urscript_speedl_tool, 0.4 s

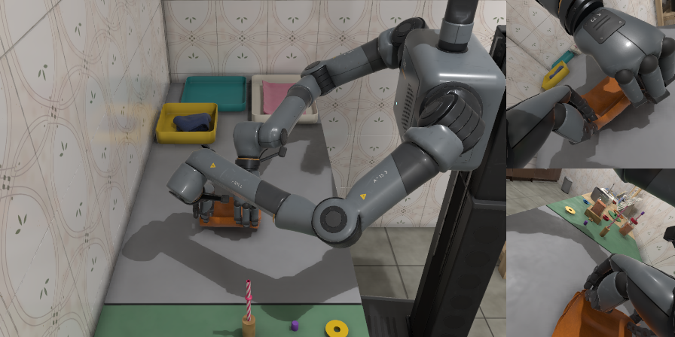R -3 868 993, 1 100 4, -10 4 -99, 0, tips 16 44 120, 25 58 124, 6 57 124, -13 54 121. L -124 867 1003, 1 100 3, -10 3 -99, 0, tips 17 -40 122, 24 -55 124, 6 -55 124, -13 -50 121. Base. Camera 1734, 0 58 82, 100 0 0

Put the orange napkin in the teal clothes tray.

speedl(in_tool([0.000, -0.004, -0.006, 0.00, 0.00, 0.00]), a=5) # right
rq_move(255) # right
set_thumb([0.000, 0.000, 0.000]) # right
set_index([0.000, 0.000, 0.000]) # right
set_middle([0.000, 0.000, 0.000]) # right
set_ring([0.000, 0.000, 0.000]) # right
speedl(in_tool([0.000, -0.006, -0.008, -0.02, 0.00, 0.00]), a=5) # left
rq_move(255) # left
set_thumb([0.000, 0.000, 0.000]) # left
set_index([0.000, 0.000, 0.000]) # left
set_middle([0.000, 0.000, 0.000]) # left
set_ring([0.000, 0.000, 0.000]) # left
set_base([0.000, 0.000, 0.000])
